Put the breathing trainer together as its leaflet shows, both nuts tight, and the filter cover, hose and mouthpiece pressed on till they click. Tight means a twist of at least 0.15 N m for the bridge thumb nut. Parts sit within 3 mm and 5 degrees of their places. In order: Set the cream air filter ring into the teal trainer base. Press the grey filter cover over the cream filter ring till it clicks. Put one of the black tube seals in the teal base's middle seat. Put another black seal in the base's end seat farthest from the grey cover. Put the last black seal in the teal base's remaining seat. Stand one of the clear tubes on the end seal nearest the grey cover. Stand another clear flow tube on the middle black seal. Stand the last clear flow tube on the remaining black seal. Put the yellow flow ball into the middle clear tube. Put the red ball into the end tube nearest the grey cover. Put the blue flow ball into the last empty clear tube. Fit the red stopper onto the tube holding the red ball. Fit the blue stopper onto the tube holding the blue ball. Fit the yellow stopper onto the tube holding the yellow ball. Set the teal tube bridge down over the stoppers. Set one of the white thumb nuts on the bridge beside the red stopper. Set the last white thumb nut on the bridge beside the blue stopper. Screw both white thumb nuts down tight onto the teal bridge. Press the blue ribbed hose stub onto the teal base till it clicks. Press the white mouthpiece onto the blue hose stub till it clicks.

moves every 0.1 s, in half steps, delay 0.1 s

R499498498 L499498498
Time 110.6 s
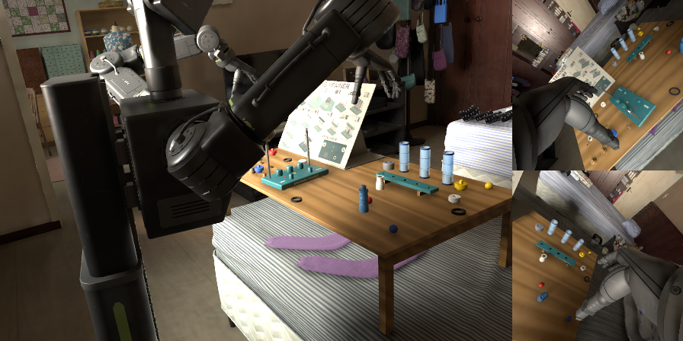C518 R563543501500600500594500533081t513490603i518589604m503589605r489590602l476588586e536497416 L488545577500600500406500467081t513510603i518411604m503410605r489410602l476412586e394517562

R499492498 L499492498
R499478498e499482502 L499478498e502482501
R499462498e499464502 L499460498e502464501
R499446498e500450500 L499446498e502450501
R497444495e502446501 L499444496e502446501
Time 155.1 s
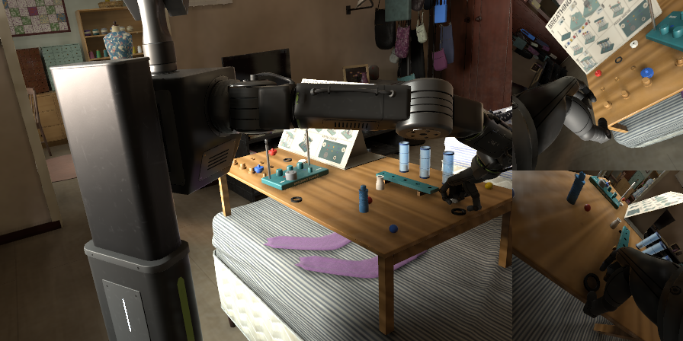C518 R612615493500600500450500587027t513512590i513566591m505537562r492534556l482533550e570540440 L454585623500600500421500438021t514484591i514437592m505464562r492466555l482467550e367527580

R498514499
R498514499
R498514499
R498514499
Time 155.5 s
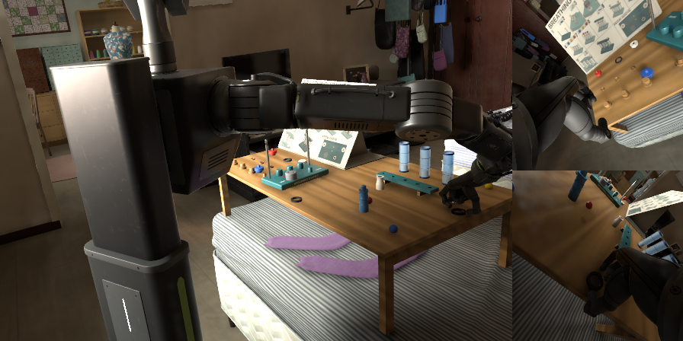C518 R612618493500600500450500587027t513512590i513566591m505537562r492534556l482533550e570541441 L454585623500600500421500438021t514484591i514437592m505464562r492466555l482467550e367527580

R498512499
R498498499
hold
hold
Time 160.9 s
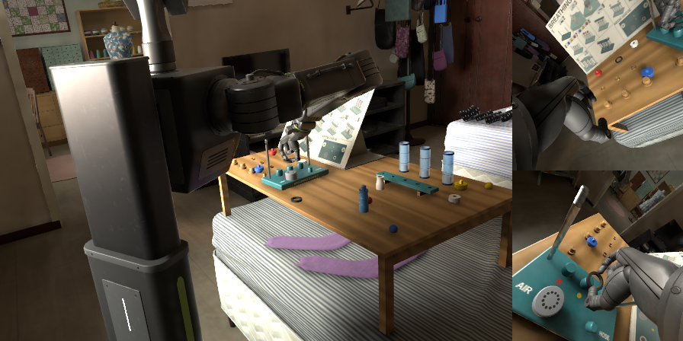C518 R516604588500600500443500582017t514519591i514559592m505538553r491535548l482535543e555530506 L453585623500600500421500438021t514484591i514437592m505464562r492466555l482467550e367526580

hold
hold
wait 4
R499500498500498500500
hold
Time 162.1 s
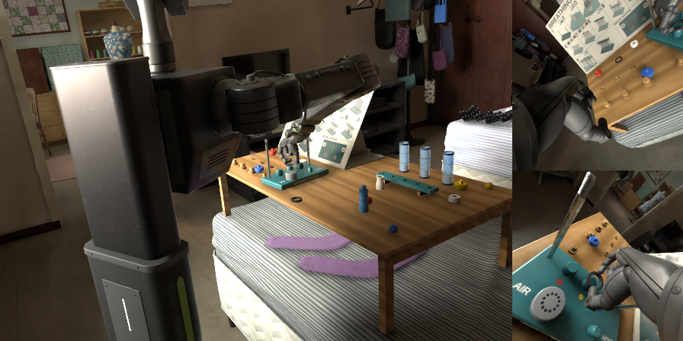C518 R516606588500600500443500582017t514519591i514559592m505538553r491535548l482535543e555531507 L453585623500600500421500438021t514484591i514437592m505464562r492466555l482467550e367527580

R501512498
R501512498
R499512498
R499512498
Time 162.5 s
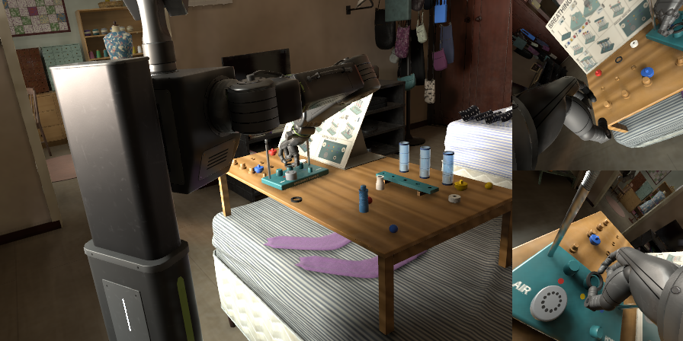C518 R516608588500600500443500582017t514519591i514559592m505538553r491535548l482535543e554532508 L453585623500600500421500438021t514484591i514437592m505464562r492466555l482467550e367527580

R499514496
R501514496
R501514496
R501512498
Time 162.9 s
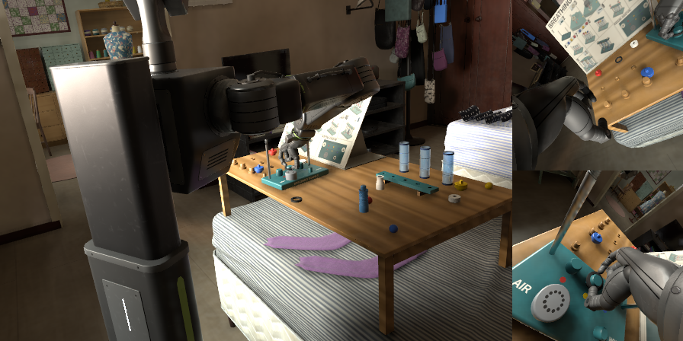C518 R515610588500600500443500582017t514519591i514559592m505538553r491535548l482535543e554534508 L453585623500600500421500438021t514484591i514437592m505464562r492466555l482467550e367527580

hold
hold
hold
hold
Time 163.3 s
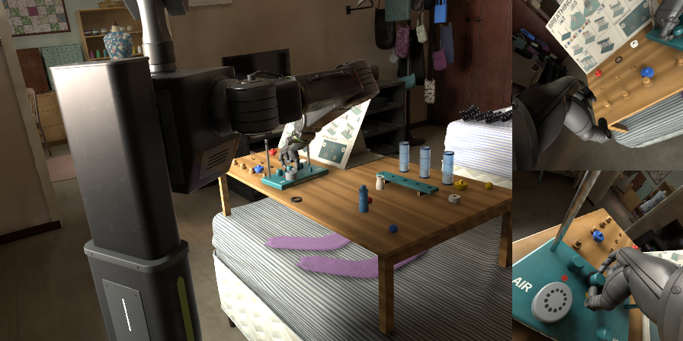C518 R516612589500600500443500582017t514519591i514559592m505538553r491535548l482535543e554535508 L453585623500600500421500438021t514484591i514437592m505464562r492466555l482467550e367527580

hold
hold
R502500494
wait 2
R501498496
hold
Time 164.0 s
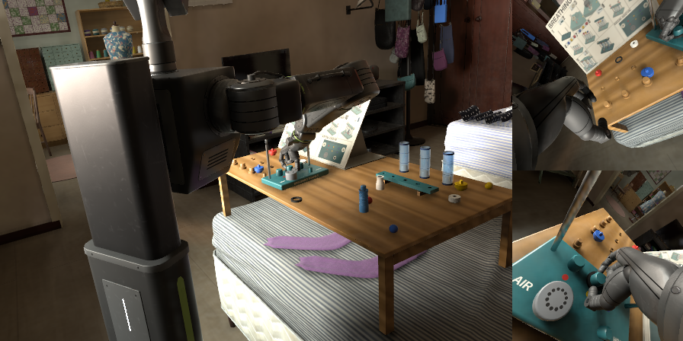C518 R516612588500600500443500582017t514519591i514559592m505538553r491535548l482535543e554535508 L453585623500600500421500438021t514484591i514437592m505464562r492466555l482467550e367527580

hold
Rt499501500i500497499 L509494498t500504500i500496500
Rt500499500i500499500 L521492500500498500500
R501490496i500501500 L546498506498492499500
R504478495500502500500t500498500i500502500 L571510513499486498500
R517464486500506500500t500497500i500503500 L599526520497478497500
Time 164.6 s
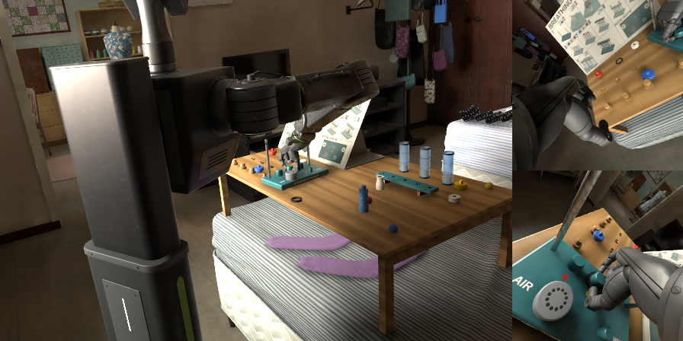C518 R516612588500600500443500582018t514518591i514559592m505538553r491535548l482535543e554535508 L456585623500600500422500438026t514488591i513434592m505464562r492466555l482467550e369526581

R533454474500512500500t499496500i499505500m500499503r500500501l500499502e521456471 L618536523497472495500
R561448458500522500500m500500505r501498503l501498503e531438453 L628546524497466495500
R583448440500532500500m500500505r500499505l500498504e542440431 L635550524497462495500
R599450428500540500500m500500505e554460406 L635550524498460493500
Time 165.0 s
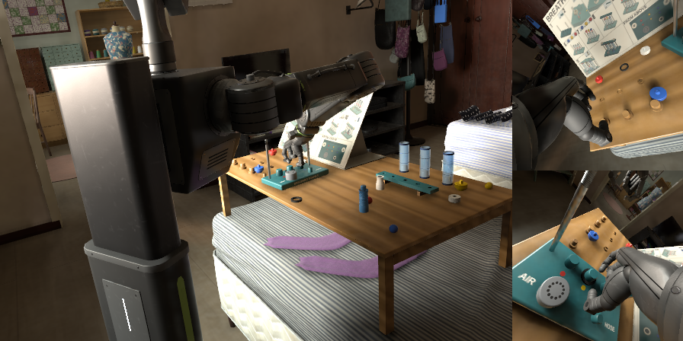C518 R520606585500600500447500585024t513514591i513564592m505537556r491534549l482534545e557529504 L472590627502600497431499428027t514488591i514433592m505464562r492466555l482467550e385526588

R607452422500544500500m500499504r500500502l500500502e555476393 L637550525498460493500
R610456421500548500500m500499503r500500502e553494387 L635550524498460491500
R609458422500550500500l501500501e544498388 L633552524498462491500
R609458422500552500500m500500501r500500502l501500501e536498388 L621550522500466492500
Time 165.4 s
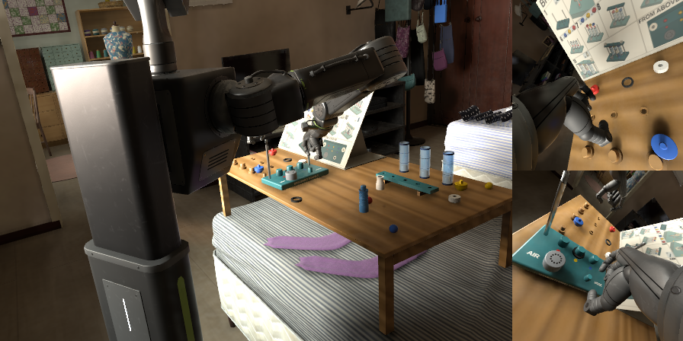C518 R533600576500600500464500593024t513514591i513565592m505537561r492534553l482533548e565523489 L490596631504600496445499417027t514488591i514433592m505464562r492466555l482467550e408531591

R609456424500550500500r500500502l500500501 L607548520500472494500
R609456424498550499500l500500502 L585544515501478496500
R607458424498548499500 L564540511501486496500
R599460430498542499500 L542532506
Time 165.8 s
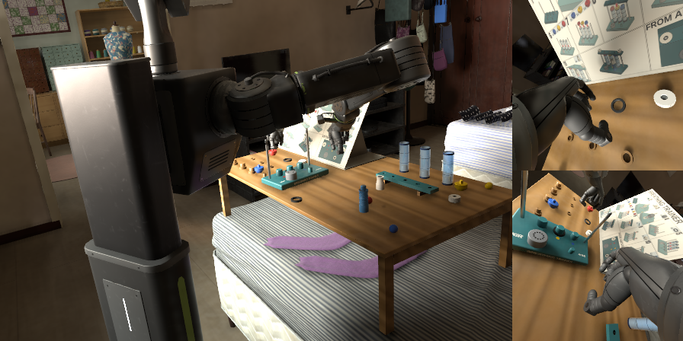C518 R553593563500600501493499600024t513514591i513565592m505536562r492534555l482533549e570522471 L510605635508600495461499408027t514488591i514433592m505464562r492466555l482467550e430539587

R588464437498536499500 L522526503503496497500
R572470449498528499500
R556476459498522499500 L502508501
R540484470
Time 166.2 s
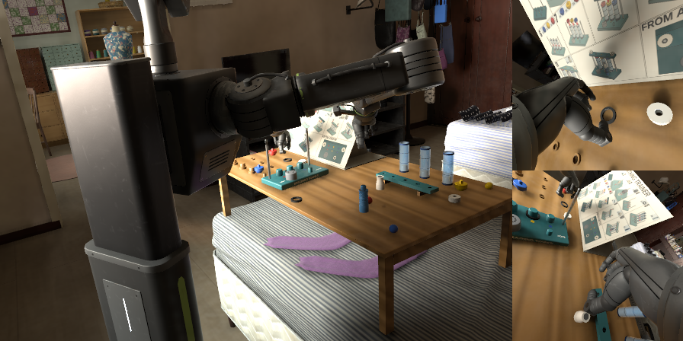C518 R567587553500600501514500599024t513514591i513565592m505536562r492534556l482533550e571523457 L516610635510599496464500407027t514488591i514433592m505464562r492466555l482467550e437544583

R527488479500510500500
hold
hold
hold
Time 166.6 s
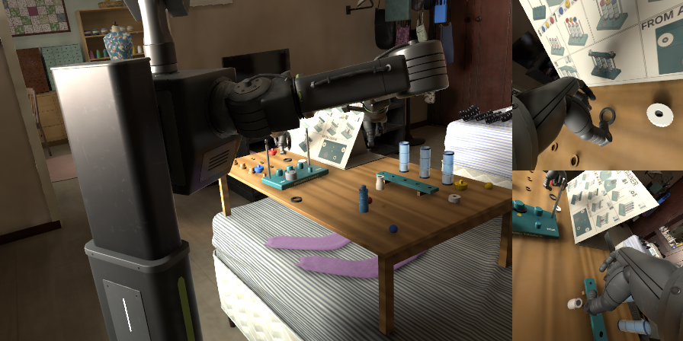C518 R573585549499600500520500598024t513514591i513565592m505536562r492534556l482533550e571524453 L516610636510599496465500406027t514488591i514433592m505464562r492466555l482467550e438544583

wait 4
R496498501 L494498498
hold
hold
hold
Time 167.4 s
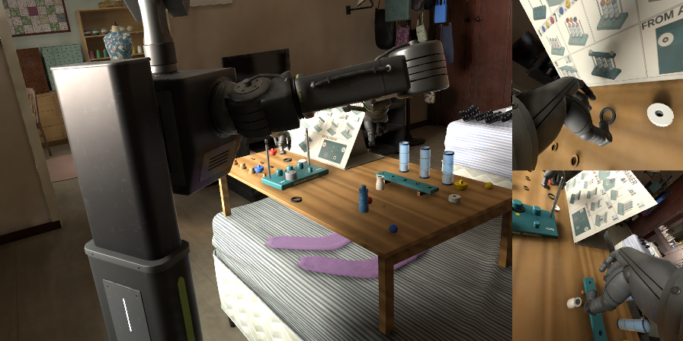C518 R573585549499600500521500598024t513514591i513565592m505536562r492534556l482533550e571524453 L516610636510599497465500406027t514488591i514433592m505464562r492466555l482467550e438544583

R496498499
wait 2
L496502499
L496506499
L497510497
L499512498
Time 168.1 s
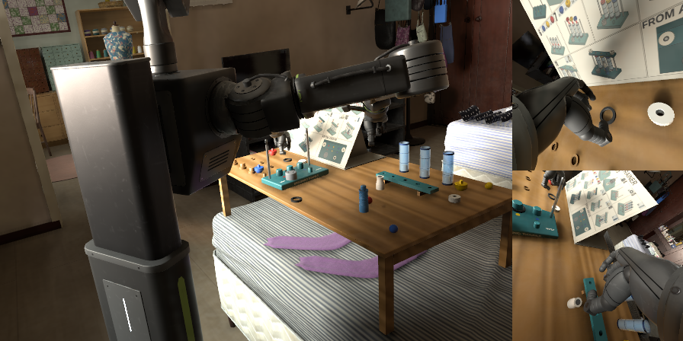C518 R573585549500600500521500598024t513514591i513565592m505536562r492534556l482533550e571524453 L516611636510599497465500406027t514488591i514433592m505464562r492466555l482467550e438544583

L497514497
L497514497
L496514499
L496514499
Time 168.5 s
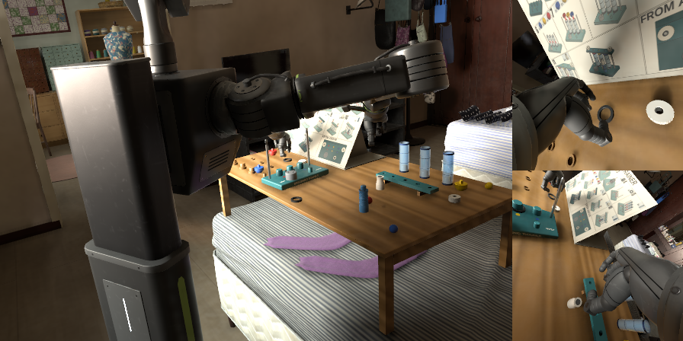C518 R573585549499600500521500598024t513514591i513565592m505536562r492534556l482533550e571524453 L516613636510599496465500406027t514488591i514433592m505464562r492466555l482467550e438546583

L496514499
L497514497
L497514497
L497514497
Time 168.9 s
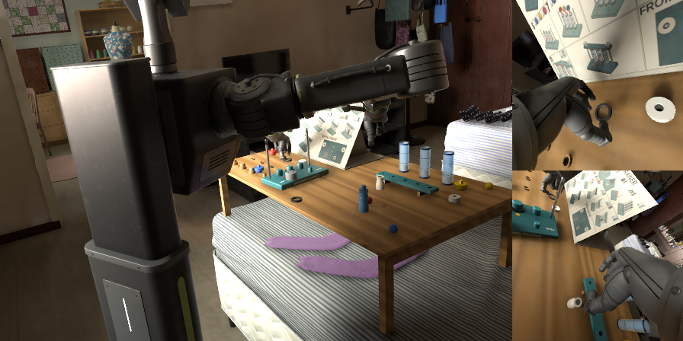C518 R573585549499600500521500598024t513514591i513565592m505536562r492534556l482533550e571524453 L516615636510599496465500406027t514488591i514433592m505464562r492466555l482467550e439547582

L496514499
L498514499
L498514499
L499514498
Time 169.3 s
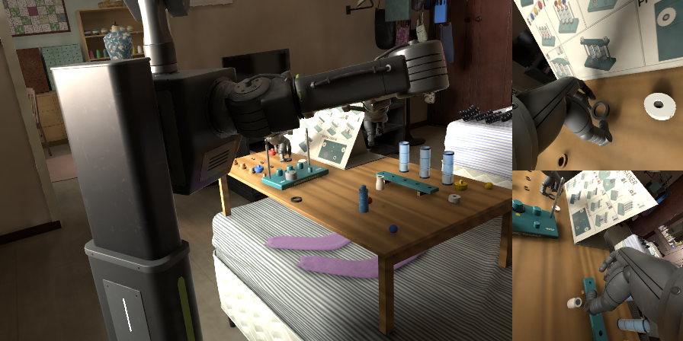C518 R573585549499600500521500598024t513514591i513565592m505536562r492534556l482533550e571524453 L516618636510599496465500406027t514488591i514433592m505464562r492466555l482467550e439549582

L496512499
L496498499t499500500
hold
Li499501500
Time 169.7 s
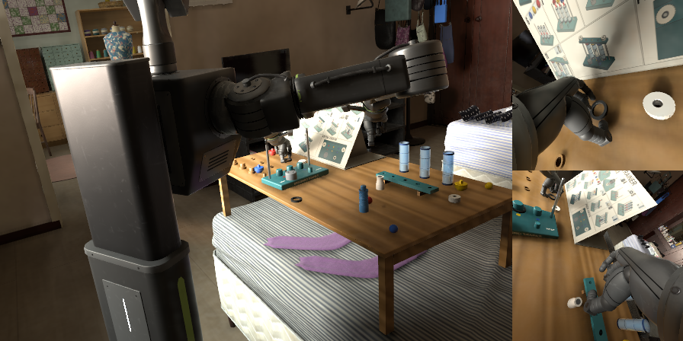C518 R573585549500600500521500598024t513514591i513565592m505536562r492534556l482533550e571524453 L516618636510599496465500406027t514487590i514433591m505464562r492466555l482467550e440550581

hold
hold
hold
Lt501495500i501505500
hold
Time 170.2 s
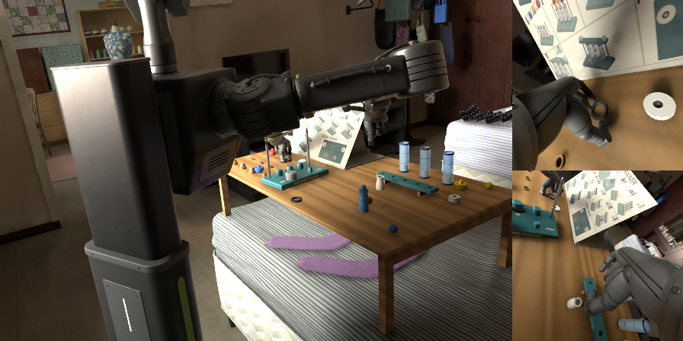C518 R573585549500600500521500598024t513514591i513565592m505536562r492534556l482533550e571524453 L516618636510599496465500406027t513488591i513434591m505464562r492466555l482467550e440550581

Li501505500
Li500505500
Lt500499500i500505500
Lt500502500i500501500
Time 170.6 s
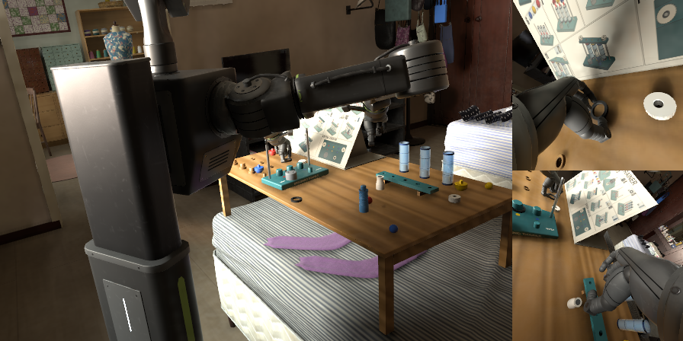C518 R573585549499600500521500598024t513514591i513565592m505536562r492534556l482533550e571524453 L516618636510599496465500406019t514483591i514439592m505464562r492466555l482467550e440550581

Lt499499499i500502499m500500499l500500499
Lt500497499i501503498m500500497r500500498l501500498
Lt500496499
Lt501495499i501505499m500500497r500500497l501500498
Lt500496499m500500497l500500498
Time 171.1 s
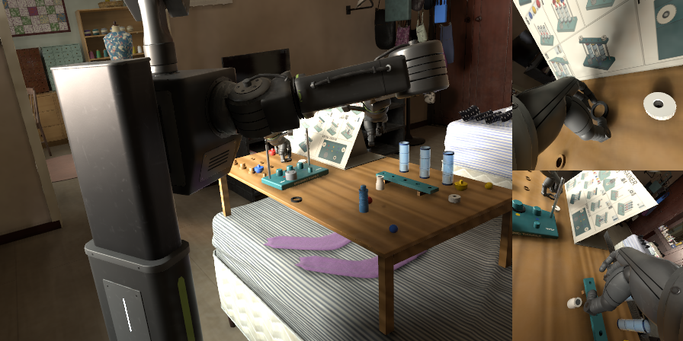C518 R573585549499600500521500598024t513514591i513565592m505536562r492534556l482533550e571524453 L516618636510599496465500406017t514482590i514442591m505464560r492466554l482467548e440550581

Lr500500498l500500498
Lt500497499m500500497r500500498l500500498
hold
hold
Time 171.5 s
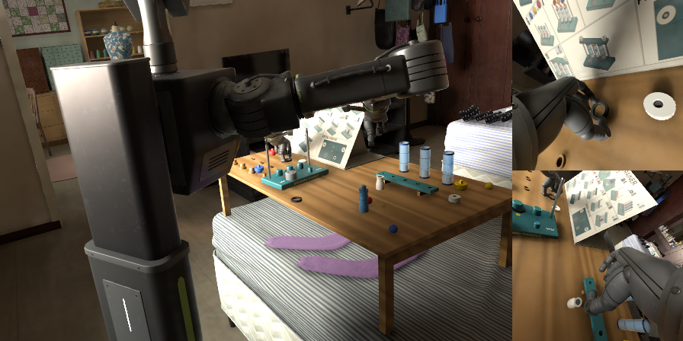C518 R573585549500600500521500598024t513514591i513565592m505536562r492534556l482533550e571524453 L516618636510599497465500406017t514482591i514441592m505464556r492467551l482467546e440550581

L497492497m500499499r499499499l500499499
L497484495499498502500
L500466487
L502452473500494500500
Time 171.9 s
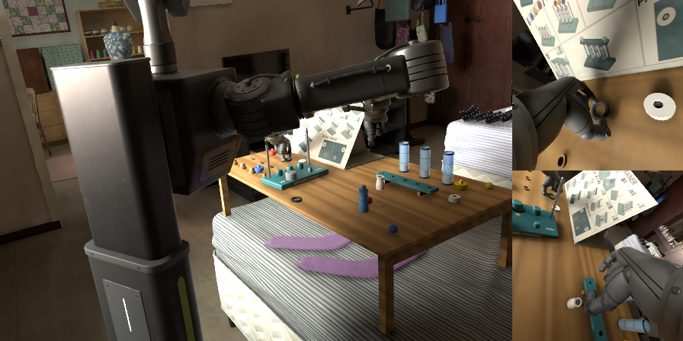C518 R573585549499600500521500598024t513514591i513565592m505536562r492534556l482533550e571524453 L516617636510599496465500406017t514482591i514442592m505463554r491466550l482466545e439549581

L507446448500490500500r500499499l500499499
L512446418498484499500
L519450391498478499500e503452505
L522454371498474499500
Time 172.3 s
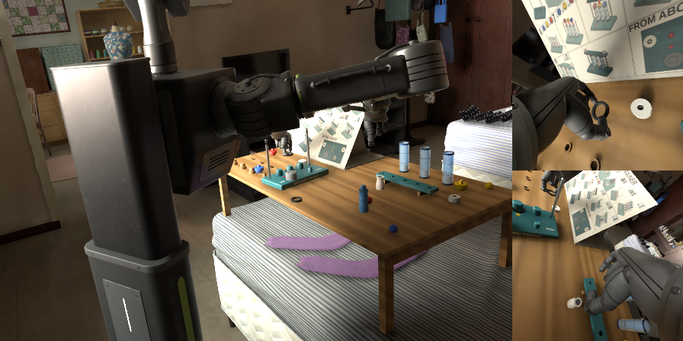C518 R573585549499600500521500598024t513514591i513565592m505536562r492534556l482533550e571524453 L517611630510599497469500405017t514481591i514442592m505463554r491465549l482465544e437544584

L525460363500472500500m500500499r500499499
L524466365500472500500
L521476377499476502500
L518488393499482502500e544484478
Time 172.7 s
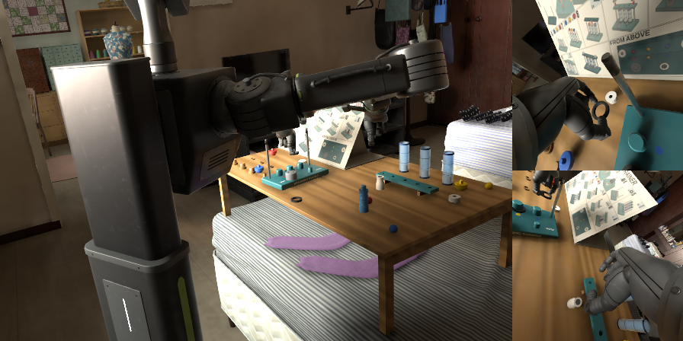C518 R573585549499600500521500598024t513514591i513565592m505536562r492534556l482533550e571523453 L522604608511599499484500401017t514481591i514442592m505463554r492464548l482465544e439537583

L514502419e540484479
L509514442e535488481
L504520468e521498487
L501518484498498499500e513502491
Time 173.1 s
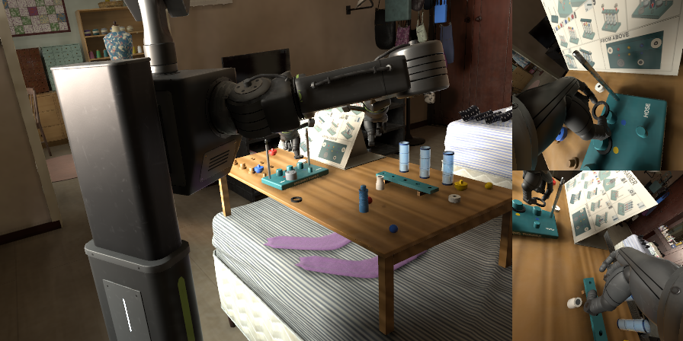C518 R573585549499600500521500598024t513514591i513565592m505536562r492534556l482533550e571524453 L524604595510599499490500400017t514481591i514442592m505463554r492464548l482465544e445535580

L498512493e507508496
Lt499499499i500504498
Lt499500499m500500502r500501501l500501501
Lr500501502
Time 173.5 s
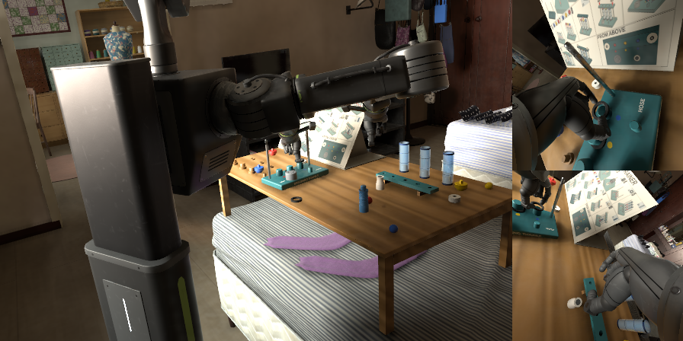C518 R573585549500600500521500598024t513514591i513565592m505536562r492534556l482533550e571524453 L524606594510599498491499400017t514481591i514442592m505463554r492464548l482465544e446535579

Lm500500502l501501502
Lm500500502
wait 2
L498500501
L497502503
L498504506
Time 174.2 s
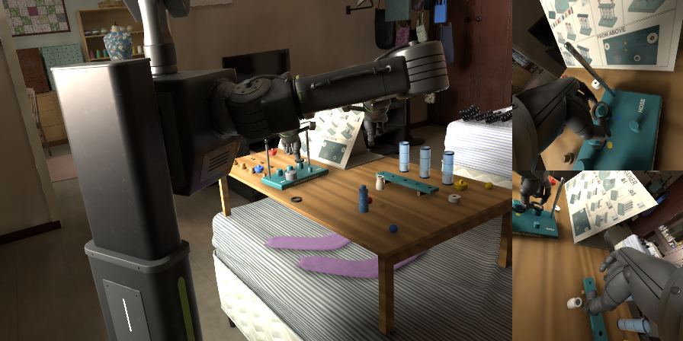C518 R573585549499600500521500598024t513514591i513565592m505536562r492534556l482533550e571524453 L524606594510599498491499400017t514482591i514442591m505463557r492465550l482466546e446536579

L498504506
L498506506
L498508501
L498510501
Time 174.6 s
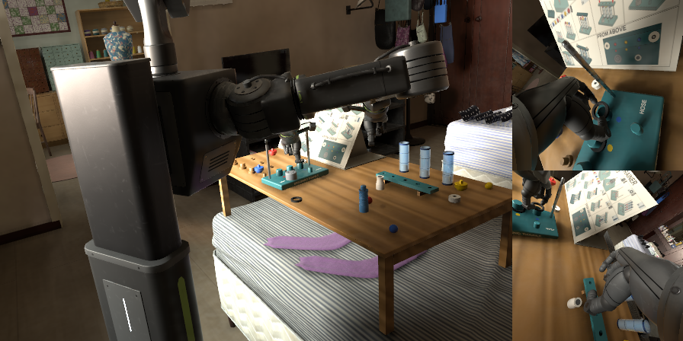C518 R573585549499600500521500598024t513514591i513565592m505536562r492534556l482533550e571524453 L524607595510599498491499400017t514482591i514442591m505463557r492465550l482466546e446536579

L496512499
L496512499
L496514499
L498514499
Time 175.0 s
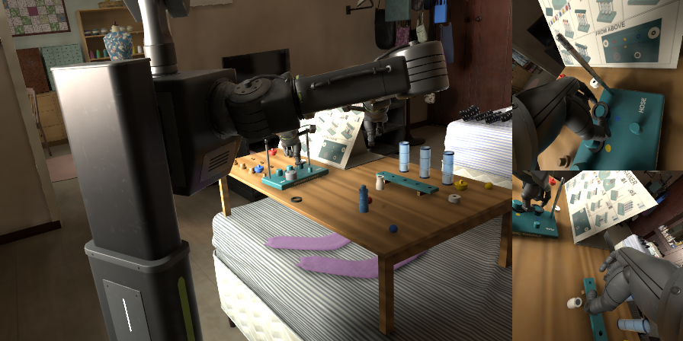C518 R573585549499600500521500598024t513514591i513565592m505536562r492534556l482533550e571524453 L524609595510599498491499400017t514482591i514442591m505463557r492465550l482466546e446537579

L498514499
L498512499
L496512499
L496510499
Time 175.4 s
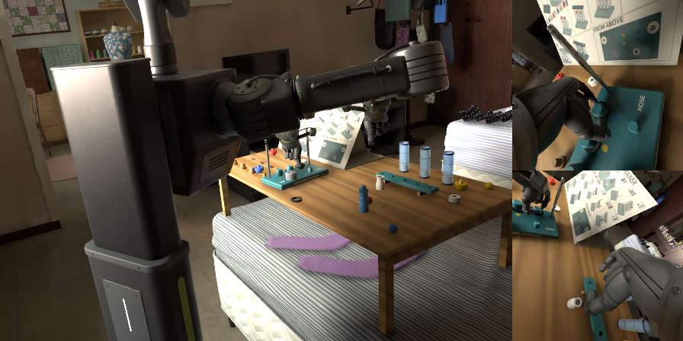C518 R573585549499600500521500598024t513514591i513565592m505536562r492534556l482533550e571524453 L524611595510599498491499400017t514482591i514442591m505463557r492465550l482466546e447539579

hold
hold
Lt500498499i501502499r500500501
hold
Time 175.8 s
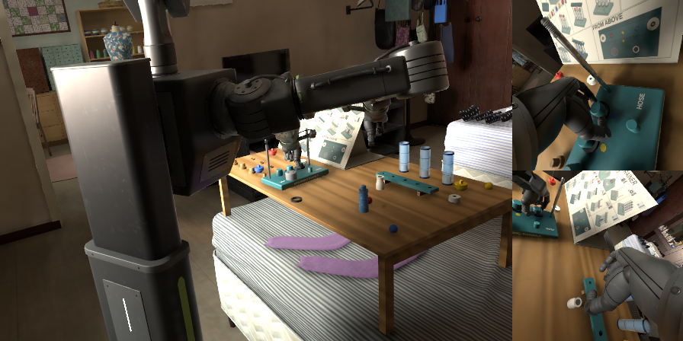C518 R573585549499600500521500598024t513514591i513565592m505536562r492534556l482533550e571524453 L524613595510599498491499400017t514482591i514442591m505463557r492465550l482466546e447540579

hold
R490494497500498500500t500498500i500502500 Lt500499500i500502500
R480492496500496500500 Lt500501500i499500500r500500499
R466496494500486500500 L498488499
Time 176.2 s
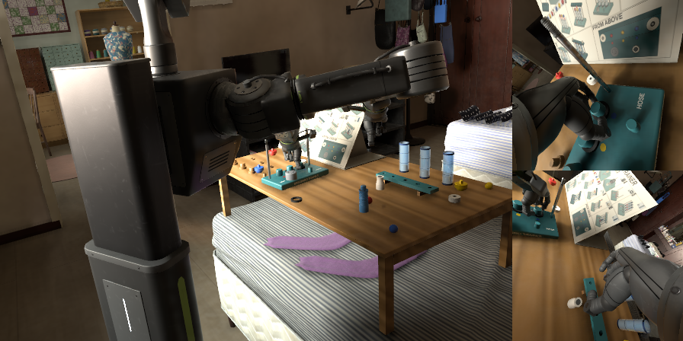C518 R572585549499600500521500598026t513513591i513566592m505536562r492534556l482533550e571524453 L524613595510599498491499400017t514482591i515442591m505463557r492465551l482466546e447540579

R453502490499476502500 L493476502t500502500i500498500
R443512489501466502500 L474460509502506501500t499504500i499494500m500500502r500500502l500500501
R435518487501458502500 L451452518501514502500t499503500m500501504r500501504l500501502e446458532
R435520487501452502500e501504502 L418448529501524502500r500501504l500501502e411446544
